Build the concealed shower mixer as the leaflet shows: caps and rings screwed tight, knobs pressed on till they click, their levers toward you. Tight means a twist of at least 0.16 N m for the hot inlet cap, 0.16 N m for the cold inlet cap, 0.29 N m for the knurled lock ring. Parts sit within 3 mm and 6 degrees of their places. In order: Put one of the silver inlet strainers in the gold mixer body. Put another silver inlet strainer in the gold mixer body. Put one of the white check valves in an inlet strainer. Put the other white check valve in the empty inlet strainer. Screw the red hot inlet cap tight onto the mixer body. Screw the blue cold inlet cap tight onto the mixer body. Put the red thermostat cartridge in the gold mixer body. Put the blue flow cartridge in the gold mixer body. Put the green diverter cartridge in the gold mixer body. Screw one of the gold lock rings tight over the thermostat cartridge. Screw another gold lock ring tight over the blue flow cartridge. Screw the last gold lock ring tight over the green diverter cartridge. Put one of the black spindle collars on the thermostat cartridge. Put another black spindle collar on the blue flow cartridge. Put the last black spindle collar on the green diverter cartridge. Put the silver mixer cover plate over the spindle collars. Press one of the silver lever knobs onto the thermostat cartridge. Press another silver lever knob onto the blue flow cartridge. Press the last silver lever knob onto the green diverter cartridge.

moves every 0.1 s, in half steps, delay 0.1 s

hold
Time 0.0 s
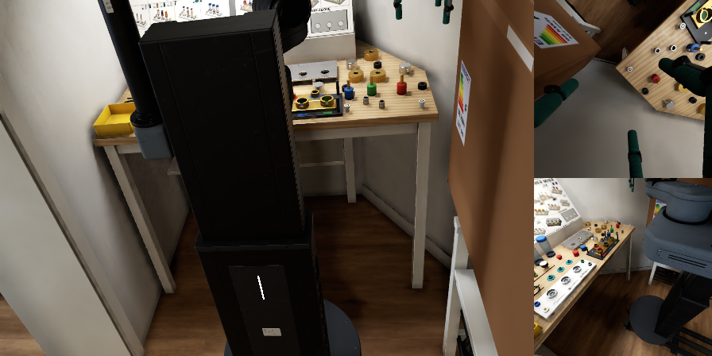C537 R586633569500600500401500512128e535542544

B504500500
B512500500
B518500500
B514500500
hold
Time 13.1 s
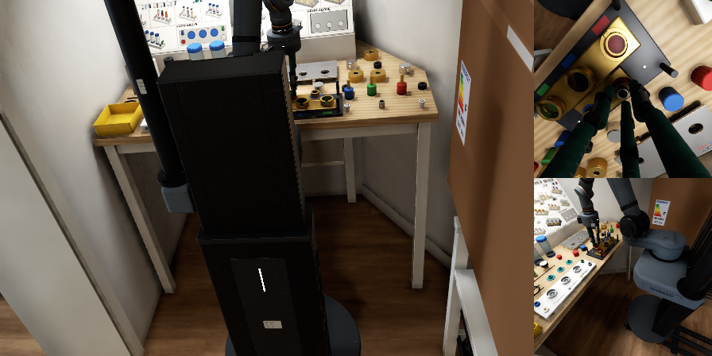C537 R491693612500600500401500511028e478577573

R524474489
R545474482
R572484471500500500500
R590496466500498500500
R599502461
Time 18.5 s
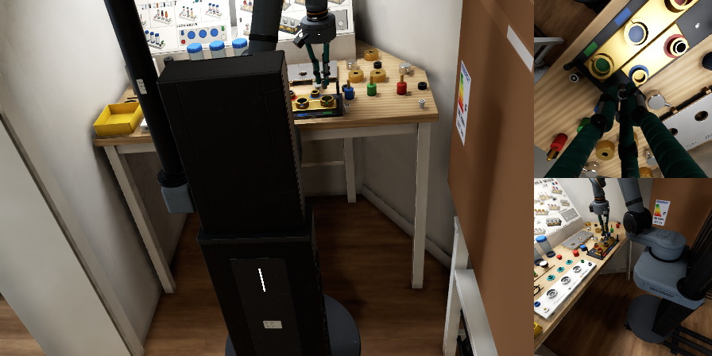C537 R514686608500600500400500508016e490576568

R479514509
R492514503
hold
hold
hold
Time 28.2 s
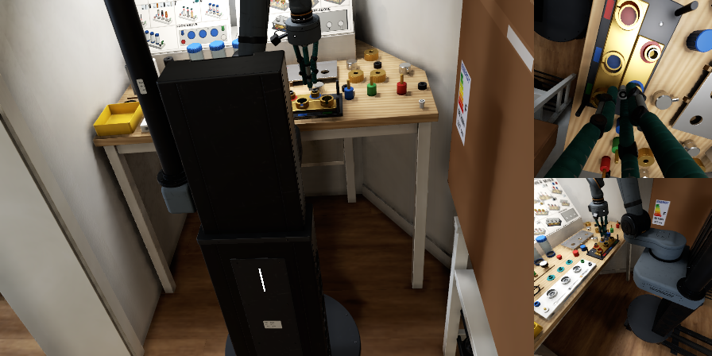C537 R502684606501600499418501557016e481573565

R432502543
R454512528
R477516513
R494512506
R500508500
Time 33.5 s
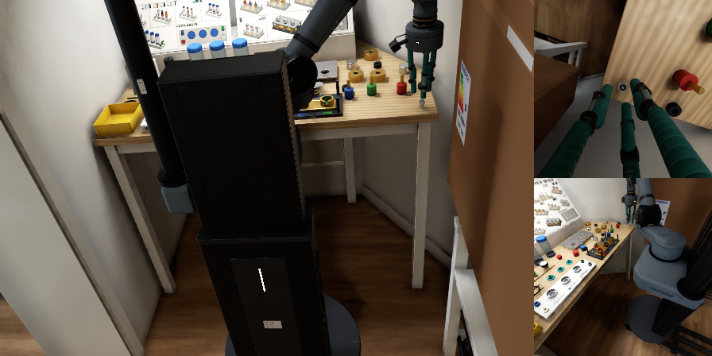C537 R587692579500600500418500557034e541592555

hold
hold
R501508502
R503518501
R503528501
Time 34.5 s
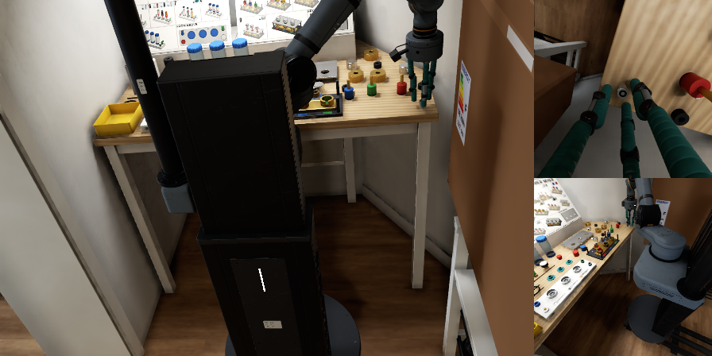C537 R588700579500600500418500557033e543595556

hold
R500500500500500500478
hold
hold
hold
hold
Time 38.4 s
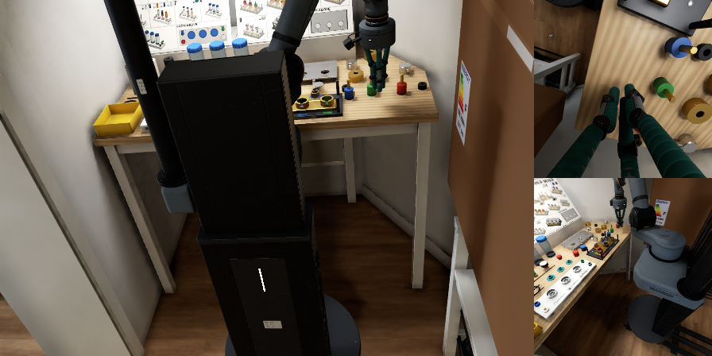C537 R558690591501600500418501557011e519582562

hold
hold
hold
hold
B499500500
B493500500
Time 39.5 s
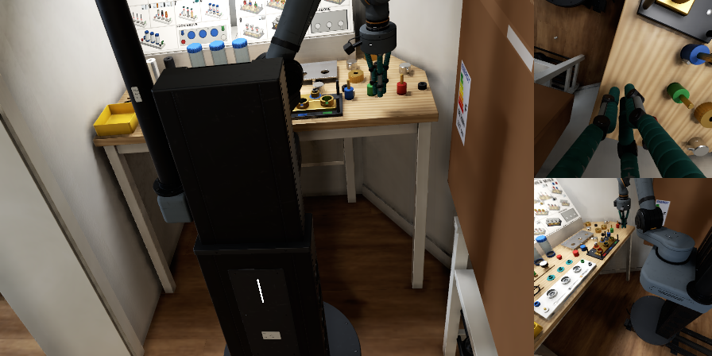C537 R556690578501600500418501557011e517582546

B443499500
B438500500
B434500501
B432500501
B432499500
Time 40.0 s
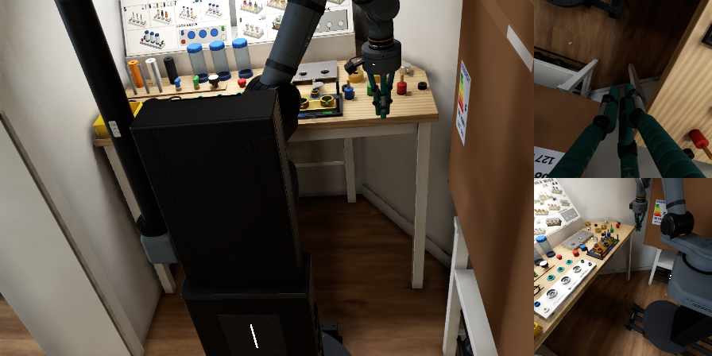C537 R552690545501600500418501557011e513582512

B433499500
B436500500
B440500500
B446500500
B453500500
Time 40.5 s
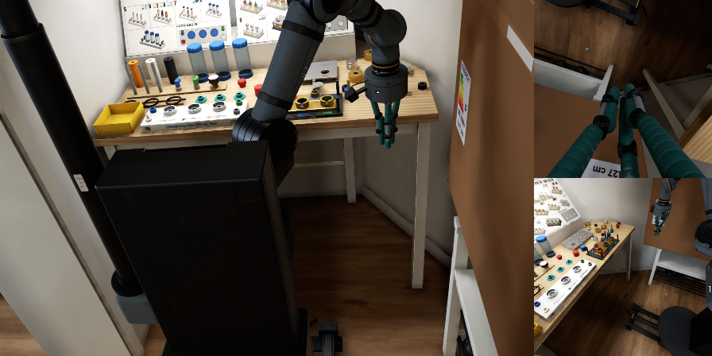C537 R548690510501600500418501557011e509582478

B461500500
B469500500
B478499500
B489499500
hold
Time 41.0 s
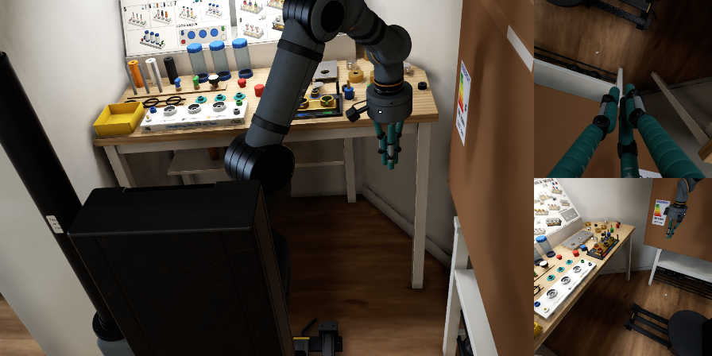C537 R546690493501600500418501557011e508582463

hold
hold
hold
hold
hold
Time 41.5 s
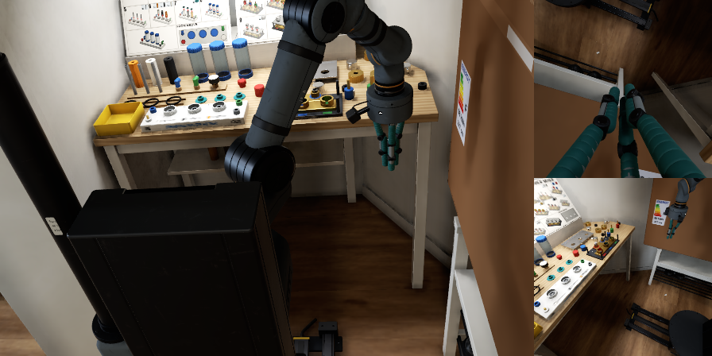C537 R546690493501600500418501557011e508582464

hold
R500502500
R500506500
R500512500e500512500
R500520500e499522498
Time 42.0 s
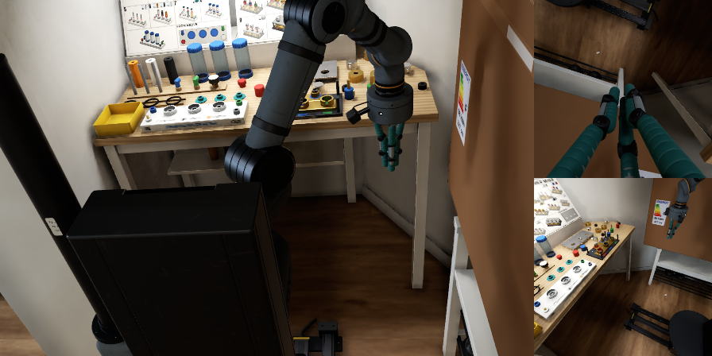C537 R546691493501600500418501557011e508583464

R500524500e499528498
R500530500e499532498
R500538500e500538500
R500544500e501542502
R500548500e502544503
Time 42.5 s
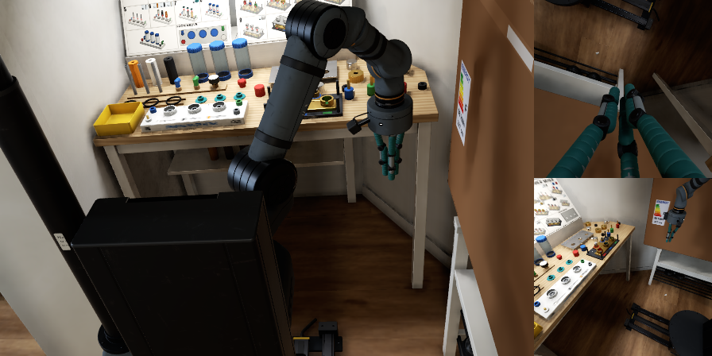C537 R546700493501600500418501557011e508592464

R500548500e502544503
R500546500e501542502
R500540500e500540500
R500538500e499538498
R500538500e499540498
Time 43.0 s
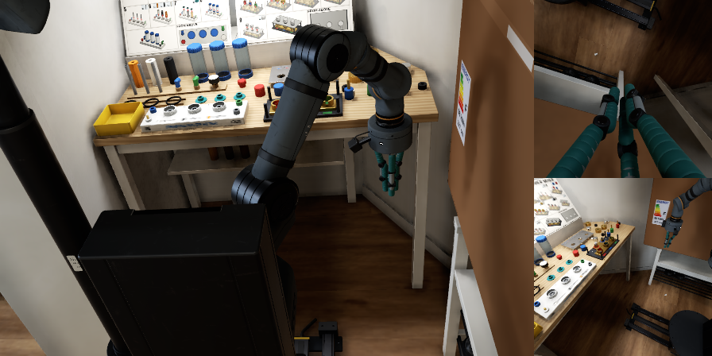C537 R546713493501600500418501557011e508604464

R500544500e500542500
R500542500e500542500
R500540500e500540500
R500538500e500540500
R500538500e500540500
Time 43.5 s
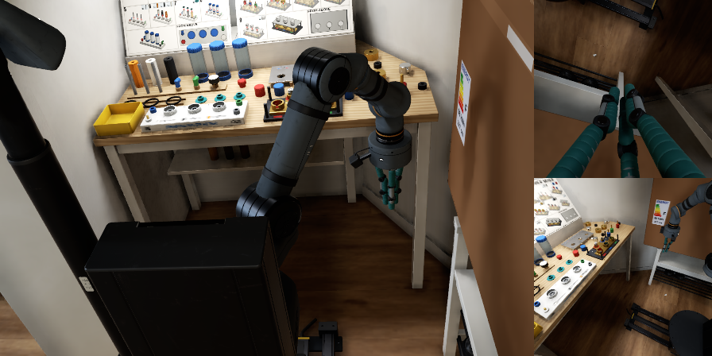C537 R546724493501600500418501557011e508615464

R500542500e500542500
R500542500e500542500
R500540500e500542500
R500542500e500542500
R500542500e500542500
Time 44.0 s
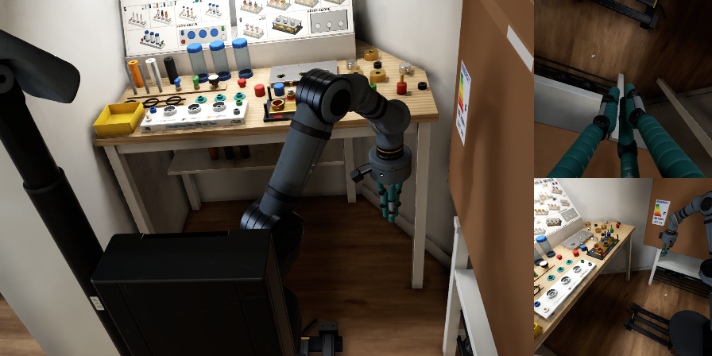C537 R546735493501600500418501557011e508626464

R500540500e500540500
R500538500e500540500
R500540500e500540500
R500540500e500540500
R500542500e501540502
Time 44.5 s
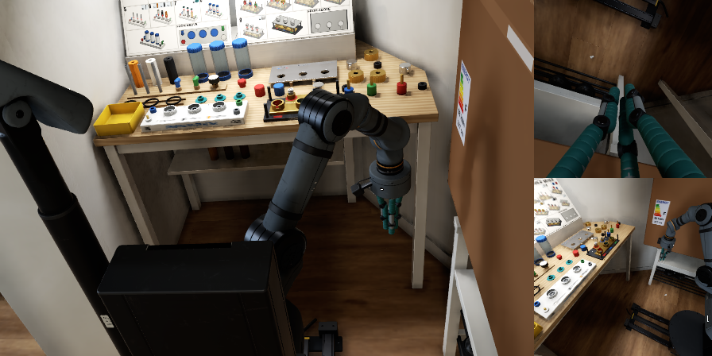C537 R546746493501600500418501557011e508637464

R500538500e500538500
R500536500e499538498
R500540500e500540500
R500542500e500540500
R500538500e500540500
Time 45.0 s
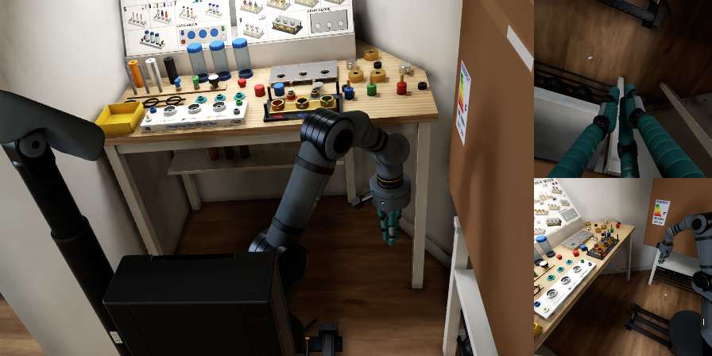C537 R546757493501600500418501557011e508648464

R500538500e500540500
R500540500e500540500
R500542500e500542500
R500542500e500542500
R500542500e500542500
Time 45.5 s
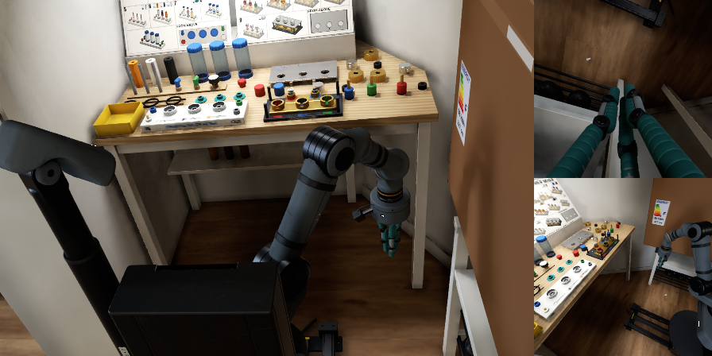C537 R546768493501600500418501557011e508659464

R500542500e500542500
R500540500e500542500
R500540500e500542500
R500542500e500542500
R500542500e500542500
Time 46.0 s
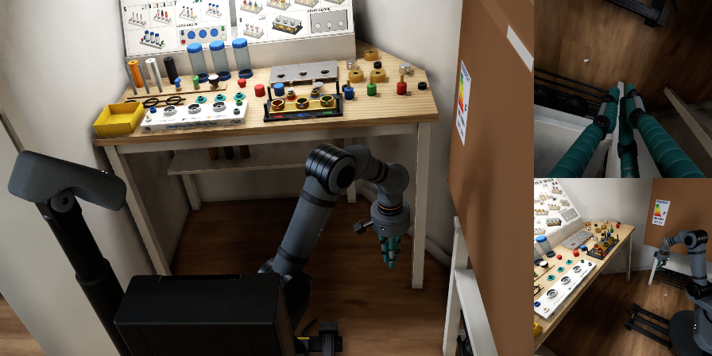C537 R546780493501600500418501557011e508671464

R500540500e500540500
R500536500e499538498
R500530500e496536498
R500522500e496530498
R500516500e499520498
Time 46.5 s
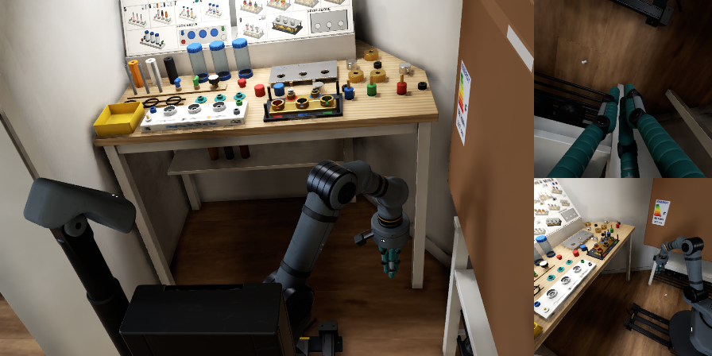C537 R546789493501600500418501557011e508681464

R500510500e500510500
R500506500
hold
hold
hold
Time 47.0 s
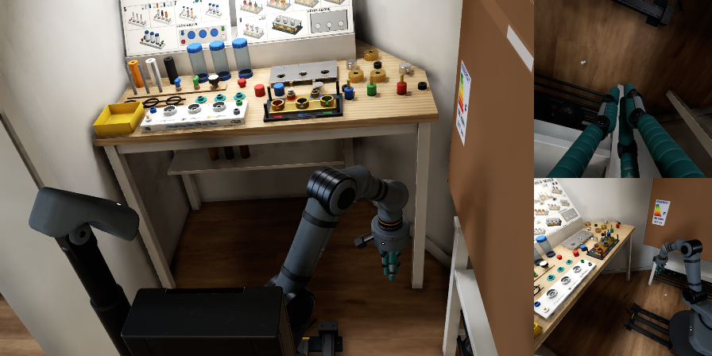C537 R546790493501600500418501557011e508682464

R502514492500496500524
R507530481500492500500
R512554468502488499500
R516572456501482497500
R519588446501478497500
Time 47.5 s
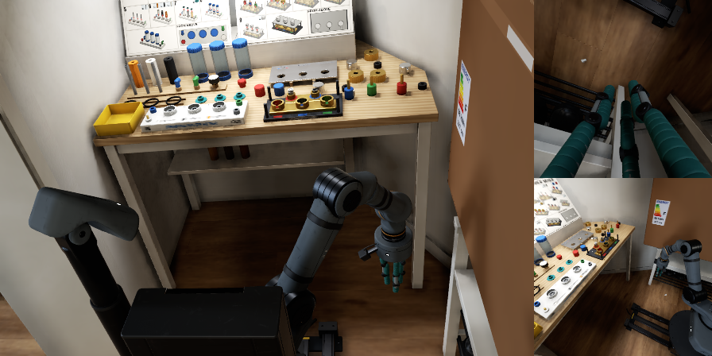C537 R549803485502600500412502547035e513685463

R520592443502478499500
R519594442501478497500
R519594442502478496500
R519592442502478496500
R519592439501478497500
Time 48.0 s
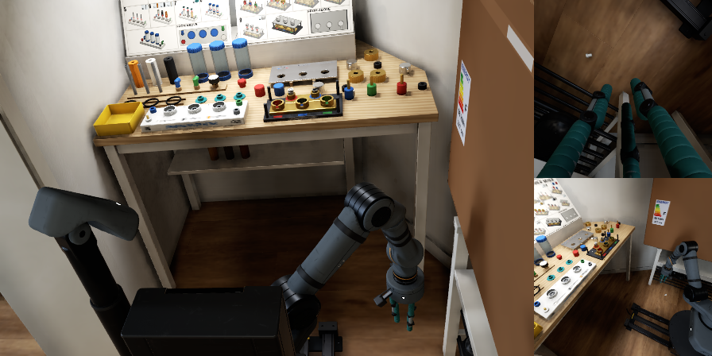C537 R554827471503600502404502529035e531698460

R518586445501478497500
R519582446501478497500e534572468
R519582446499480496500e508582466
R515586447501478494500e494588458
R516592444499478496500
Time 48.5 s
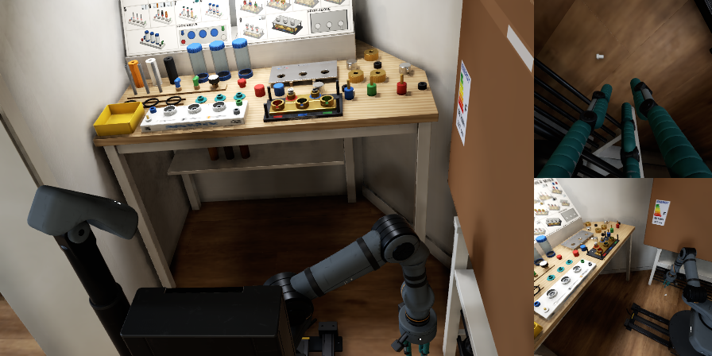C537 R560853455505600504400505507035e540720451

R519594442499478496500
R522592447499480496500
R519590453499482496500
R520584465501486497500
R521578477
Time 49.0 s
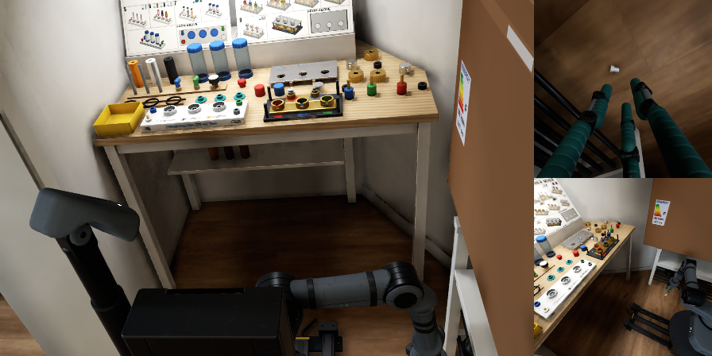C537 R565878442506600505401506491035e541746439

R522572486
R521568488
R522566490
R522566493
R518554495
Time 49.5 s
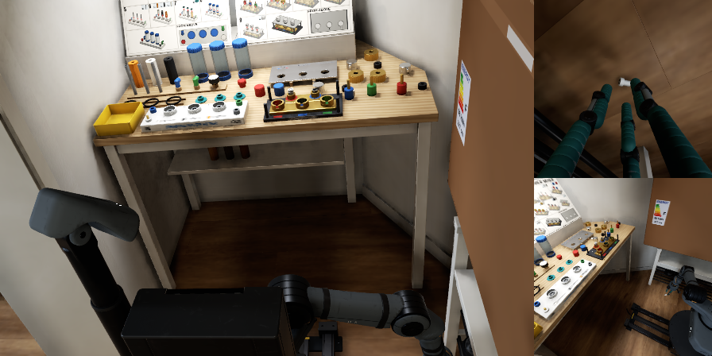C537 R570895439506600505401506491035e545766436

R512536497
R509518499501500497500
hold
hold
R501500502
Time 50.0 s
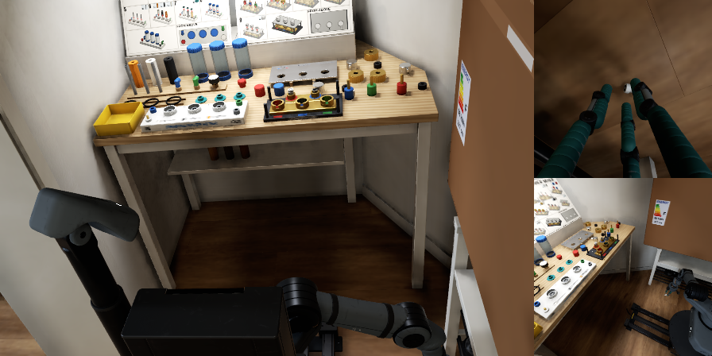C537 R572900439507600505401507491035e545771435

hold
hold
R500504500
R501510502498500501500
R503518501
R507524500498502501500
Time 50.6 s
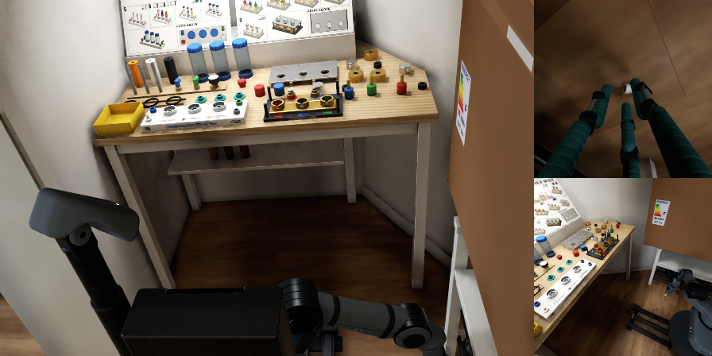C537 R572902439506600504401507491035e545774435

R506526501
R504524502
R502518503500500500500
R501512502
hold
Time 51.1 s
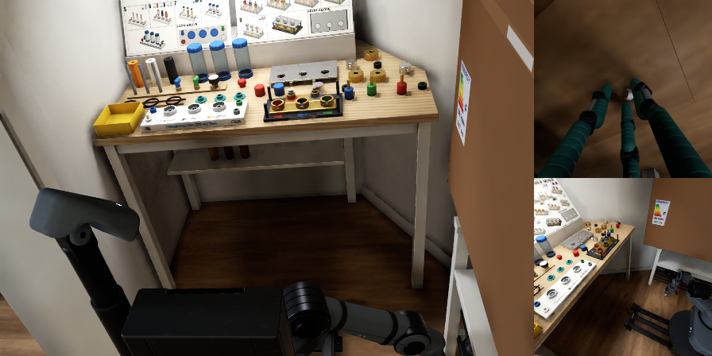C537 R573908440506600504400506492035e544780435

R502502499
hold
R500500500500500500485
hold
hold
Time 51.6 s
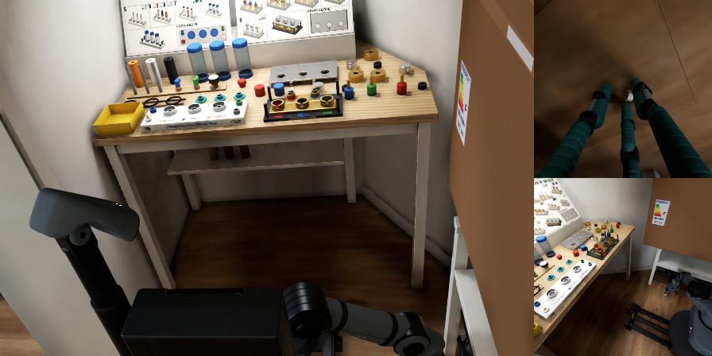C537 R573908439506600504400506492031e544780435

hold
hold
hold
R500494500
R498486501
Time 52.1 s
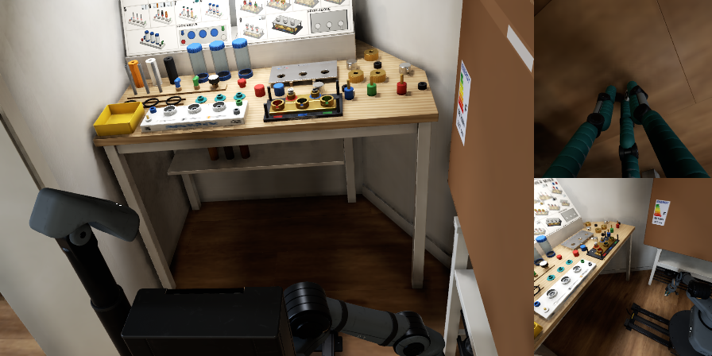C537 R573907439506600504400506492022e544780435

R497472502
R491460504
R488450503
R484444506501504502500
R481434508499514503500
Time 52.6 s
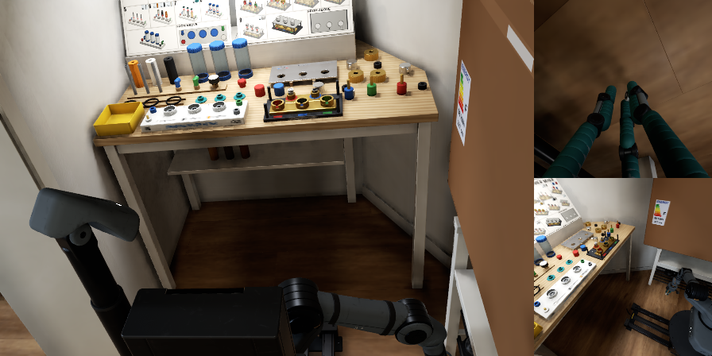C537 R571896440506600504400506493022e546767437

R479428512499526503500
R472422519501542504500
R463416527502556506500
R457412533500564507500
R457410533500570507500
